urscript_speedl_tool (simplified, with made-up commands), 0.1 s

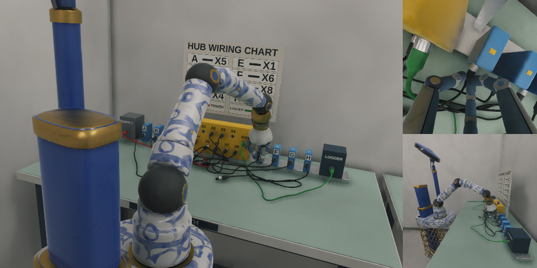R 259 483 1243, 12 94 32, 92 1 -38, 6, tips 0 -15 146, 5 9 143, -6 6 143. Base. Camera 545, 2 31 95, 100 -6 0

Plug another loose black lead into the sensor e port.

speedl(in_tool([0.000, 0.000, 0.000, 0.00, 0.00, 0.00]), a=5)
rq_move(255)
set_thumb([0.000, -0.125, 0.060])
set_index([0.130, 0.080, 0.085])
set_middle([-0.126, 0.075, 0.085])
set_base([0.000, 0.000, 0.00])
